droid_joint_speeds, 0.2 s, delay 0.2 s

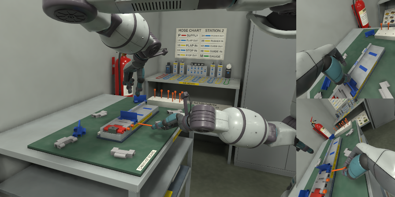R joints 12 9 -58 113 -53 -85 155, 497 102 57, 82 40 -41, 32 -91 -24, 0, tips 21 44 153, 24 71 155, 9 55 79. L joints 98 45 -106 117 41 -65 84, 657 97 184, 2 -1 -100, -100 6 -2, 21, tips 21 -29 154, 22 -87 155, 9 -54 93. Torso joints 553. Base. Camera -131 793 424, 68 -69 -25, -71 -71 2

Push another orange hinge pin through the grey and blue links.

[0.03, -0.02, 0.02, -0.06, -0.02, 0.04, 0.02, 1.00, 0.000, 0.000, 0.000, 0.000, 0.000, 0.000, 0.000, 0.000, 0.000, -0.14, -0.18, 0.07, 0.04, -0.08, -0.51, 0.58, 0.82, 0.000, 0.000, 0.000, 0.000, 0.000, 0.000, 0.000, 0.000, 0.000, 0.000, 0.000, 0.000, 0.00]
